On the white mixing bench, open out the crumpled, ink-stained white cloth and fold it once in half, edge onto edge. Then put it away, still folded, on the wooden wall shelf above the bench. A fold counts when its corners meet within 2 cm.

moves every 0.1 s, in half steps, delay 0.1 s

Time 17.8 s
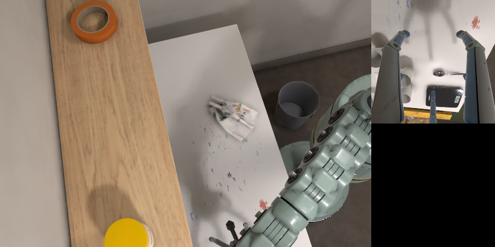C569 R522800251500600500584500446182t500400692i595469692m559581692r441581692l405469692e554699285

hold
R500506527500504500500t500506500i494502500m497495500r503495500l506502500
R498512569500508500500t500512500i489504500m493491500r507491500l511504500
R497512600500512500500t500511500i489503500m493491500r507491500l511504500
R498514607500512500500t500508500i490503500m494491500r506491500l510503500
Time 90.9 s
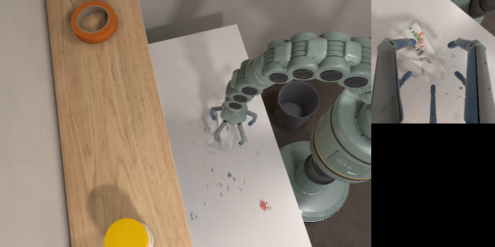C569 R523821367500600500481500402127t500424691i562480691m539554691r461554691l437479691e545695363

R499500501500500500500t500510500i488504500m493490500r507490500l511504500
Rt500510500i488504500m493490500r507490500l511504500
Rt500510500i489504500m493490500r507490500l511504500
Rt500510500i489504500m493490500r507490500l511504500
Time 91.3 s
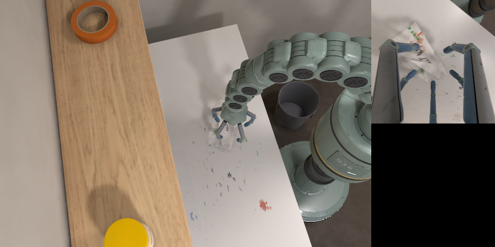C569 R523821367500600500481500402102t500436691i549484691m531543691r469543691l449484691e545695363

Rt500510500i489504500m493490500r507490500l511504500
Rt500512500i489504500m493490500r507490500l511504500
Rt500512500i489504500m493490500r507490500l511504500
Rt500512500i489504500m493490500r507490500l512504500
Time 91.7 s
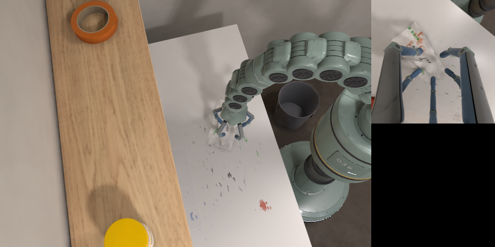C569 R523821367500600500481500402072t500449692i535489691m522531691r478531692l463488692e544695363

Rt500512500i489504500m493490500r507490500l511504500
Rt500512500i489504500m493490500r507490500l512504500
Rt500512500i489504500m493490500r507490500l512504500
Rt500512500i491503500m494491500r506491500l511503500
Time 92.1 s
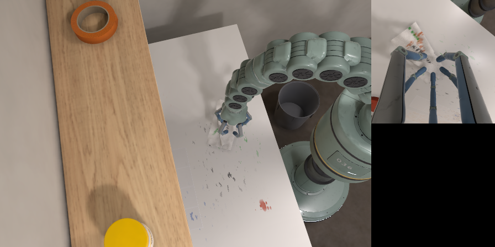C569 R523821367500600500481500402037t500468692i519494691m512517692r488517692l480493692e544695363

Rt500512500i495501500m497496500r503496500l505502500
Rt500512500i497501500m498497500r502497500l503501500
Rt500503499i495502498m497496498r503495498l505502498
Rt500513494i478507490m487482490r513481490l522507490
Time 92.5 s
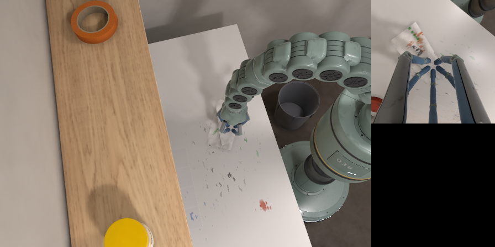C569 R523821367500600500481500402015t500483692i512496691m508510692r492510692l488496692e544695363

Rt500504500i501500500m500501500r500501500l499500500
Rt500510497i489504495m492489495r508489494l512504495
Rt500514495i480507490m486481489r514481489l521507490
R503512500500500506500t500499502i505498503m502503502r498503502l496499502
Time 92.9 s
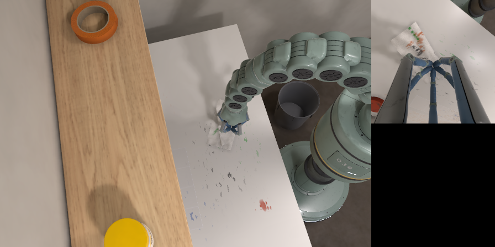C569 R523821367500600500481500402004t500490689i505498689m505506690r496506689l494498689e544695363

R504534502499500514500t500499501i502499501m499498500r501499500l499500500
R506548503498500515500t500497502i508498503m502503502r498503502l493498502
R504546502498500510500
R499532501i504499501m501502500
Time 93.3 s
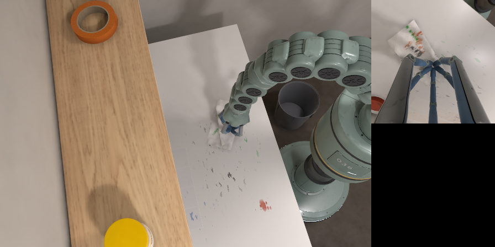C569 R523828368492600499481497402009t500488691i510497691m506508691r494508691l490497691e545701366

R500514500r499501500
Rl501500500
Rr499501500
R500502500i501500501m501501501
hold
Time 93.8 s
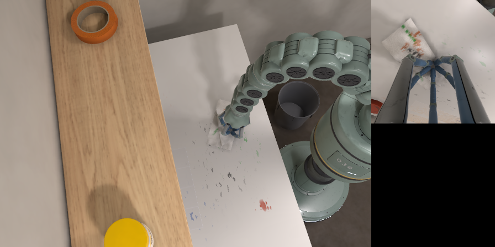C569 R523831368491600499481497402011t500488691i511496691m507509691r493510692l489496691e545702366

Rt500497501i504499502m503504501r498502500l497499501
R494502500500500497500t500493501i507498502m505507501r497504500l495498501
R489502499500500494500t500496500i505498502m503505501r499502500l498499500
R485502498500500494500t500490500i511496502m506508501r497505500l494498500
R485504498502500496500t500495500i508497501m503505500r499501500l498499499
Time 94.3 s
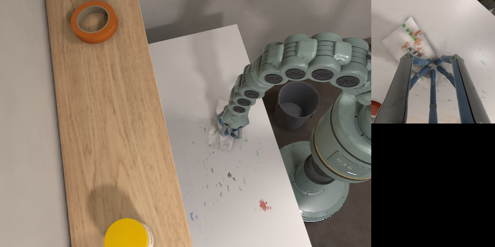C569 R521831368494600499481498402022t500482691i516495692m510514692r491513692l485495692e543702365

R487504498t500494500i512496501m506509500r496506500l493498500
R490504498500500497500t500499500m504506500r498503500l497499500
R489504499t500494500i513496500m507509500r495507500l492497500
R487504498t500498500i510497501m504505500r498503500l497499500
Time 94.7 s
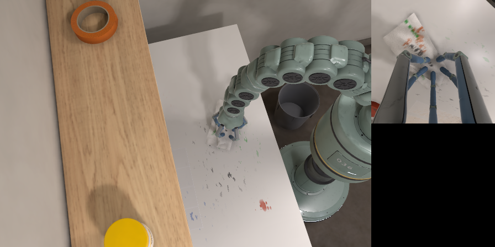C569 R519831367496600500481499402035t500477691i523492691m516521691r487517692l479493692e541703364

R487504498500500500500t500493500i513496501m506508500r495507500l493498500
R487502498i509497501m504505500r498503500l497499500
R490504498500500497500t500491500i512496501m506508500r495507500l492497500
R490504498t500497500i508498501m502503500r498503500l496499500
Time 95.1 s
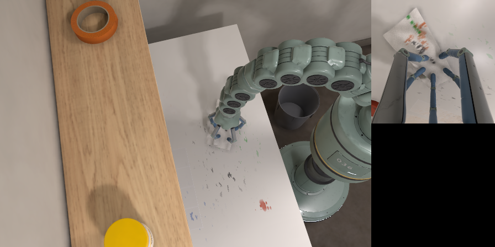C569 R516831367498600500481499402053t500469691i535489691m522530691r483524691l472491691e539704363

R487502498t500493500i511496501m503503500r495507500l492497500
R486502499i509497501m501501500
R486502499t500489500i512496500m504505500r494508500l488496500
R487502498t500496500i506498500m500501500r498503500l494498500
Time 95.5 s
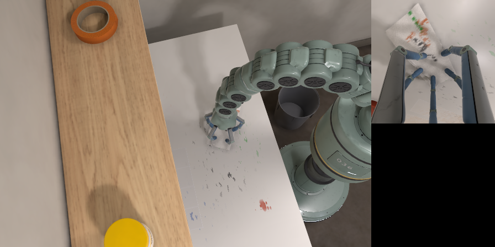C569 R514831367498600500481499402064t500462691i543486691m524533691r478530691l465489691e538705363

R490502498t500494500i509497500m503504500r496506500l490497500
R490502498i505498500l493498500
R490502498t500492500i509497500m505507500r494508500l491497500
R487502498500500500500t500497500i503499501m502503500r498503500l499500500
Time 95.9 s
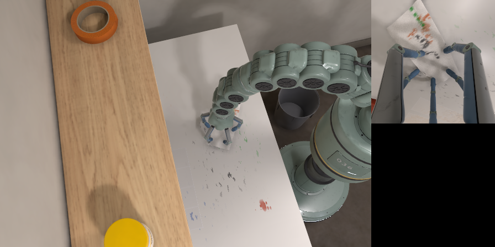C569 R511831366498600500481499402080t500454691i553483691m527538691r473537691l453485691e537706362

R487502498t500493500i506498501m505507501r496506500l496499500
R486502499t500497500i502499501m502503501l499500500
R486502499t500492500i506498500m505506500r493509500l493498500
R487502498t500497500i501500500m502503500r496505500l497499500
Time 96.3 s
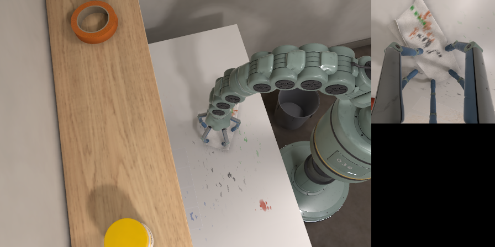C569 R508831366499600500481499402093t500447691i558481691m531543692r469543691l450484691e536707362

R487502498500500500500t500493500i505498500m506508500r495508500l493498500
R487502498t500490500i509497500m509512500r494508500l490497500
Rt500485500i515495500m513518499r492511500l485495500
Rt500483500i520493499m516522498r489515500l484495500
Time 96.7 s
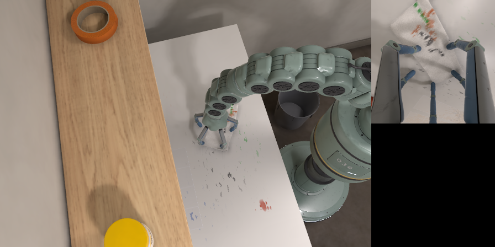C569 R506831366499600500481499402119t500435691i566479691m539554691r461554692l438480691e535708362

Rt500487500i521493499m515521498l487496500
Rt500492500i515495499m508511499r496506500
Rt500495500i506498499m498497501
Ri493502501m494492502
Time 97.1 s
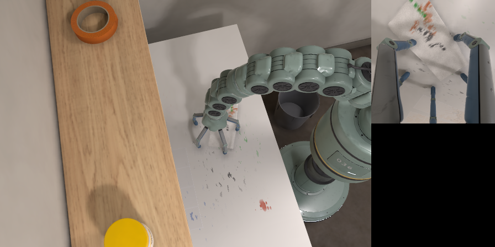C569 R506831366499600500481500402152t500421692i587472690m552572690r454564692l426476692e535708362

R500486500t500497499i489504501m494492501
R500448500t500499500i496501501m499498501l501500500
R499412499t500512501i487504503m491488502r509487501l515505501
R500400500500500497500t500524501i472509503m482475502r519474501l531510500
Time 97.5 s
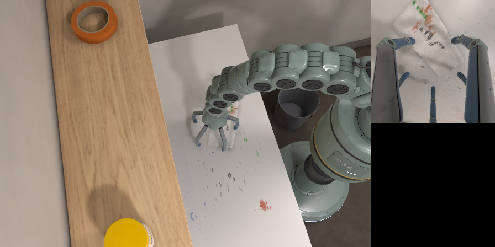C569 R506821366498600500481499402142t500422692i577475692m546563692r455561692l429477692e537700361

R499414501t500499500i498501500m501501500r498502500l496499500e519438485
R503454500m508510498e510468491
R500486500
hold
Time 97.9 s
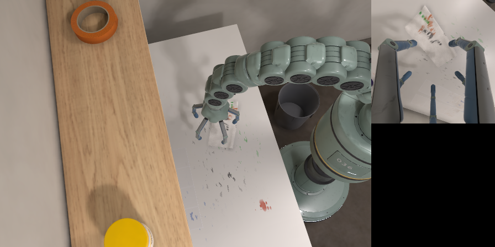C569 R506810366499600500481500402142t500422692i574476692m545562692r455562692l427476692e540691360

hold
hold
hold
Rt500499500i502499499m501501500r499501500l497499500
Rt500495501i516495498m503504501r497505500l483495498
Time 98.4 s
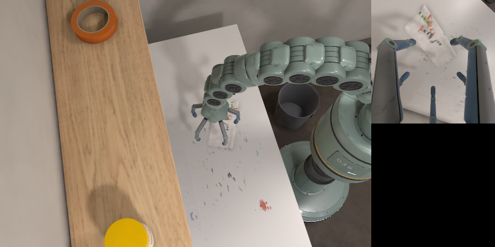C569 R506810366500600500481500402144t500421692i575476692m546563691r454563692l426476692e540691360

Rt500487501i532490493m507510501r492510500l468490493
Rt500483500i548484483m510514500r490514500l453485483
Ri544486478m509512499r491513499l456486478
Rt500492499i529491482l471490481
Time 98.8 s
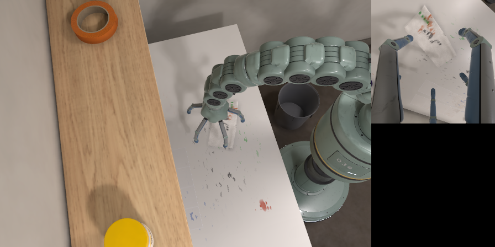C569 R506810366500600500481500402171t500408693i608465685m554574692r446574692l392465685e540691360

Ri513496489l486496489
hold
hold
R508510520501508501500t500505500m497496500r503496500
